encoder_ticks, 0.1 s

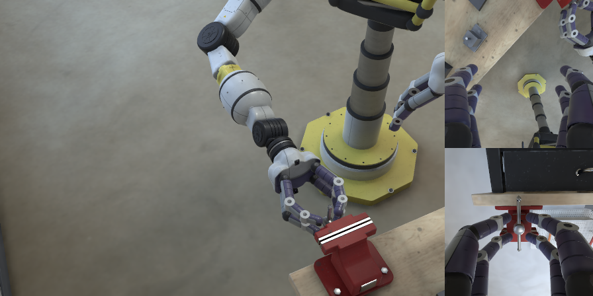R joints 63 12 -72 75 -138 4 109, 940 234 145, 55 83 0, -83 55 0, 35, tips 29 -30 234, 29 30 235, -29 30 235, -29 -30 235. L joints 110 47 -78 91 -75 115 -30, 676 410 355, 0 0 -100, 19 -98 0, 202, tips 29 117 235, 29 -117 234, -29 -117 234, -29 117 234. Torso joints 530. Camera 1630 493 1377, -48 -40 -78, -56 83 -8
2768,2185,1231,2904,476,2096,3293,35,29,-30,234,29,30,235,-29,30,235,-29,-30,235,3297,2582,1158,3081,1196,3361,1703,202,29,117,235,29,-117,234,-29,-117,234,-29,117,234,530

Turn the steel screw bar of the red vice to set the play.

2767,2185,1231,2904,477,2095,3292,27,29,-26,234,29,25,235,-29,25,235,-29,-25,235,3297,2581,1158,3080,1196,3361,1703,202,29,117,235,29,-117,234,-29,-117,234,-29,117,234,530
